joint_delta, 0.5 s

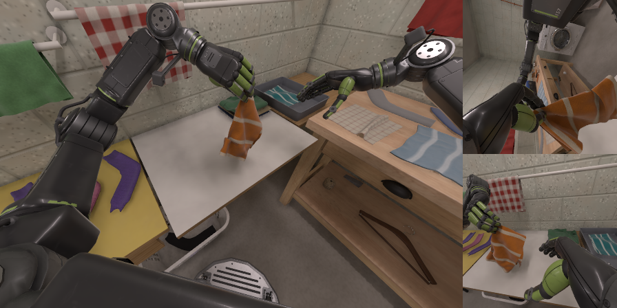R joints 91 42 -74 68 131 -72 -2, 551 -133 262, -39 56 -73, 76 64 8, 86, tips 15 -4 124, 21 98 125, 4 98 125, -13 99 122, -28 98 105. L joints 82 37 -49 86 122 -80 -88, 495 68 297, 41 -53 -74, 66 73 -17, 0, tips 17 -44 122, 22 -58 125, 5 -59 124, -13 -54 121, -28 -55 110. Torso joints 357. Base. Head 12 48. Camera 101 16 504, 65 14 -74, 21 -98 0

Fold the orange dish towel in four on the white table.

R509389516373519440463496t500502501i500498500m500498500r500498500l500498501 L471518517539558530499500t500486494i498512496m500505498r500500500l500499500 T499 B500500500
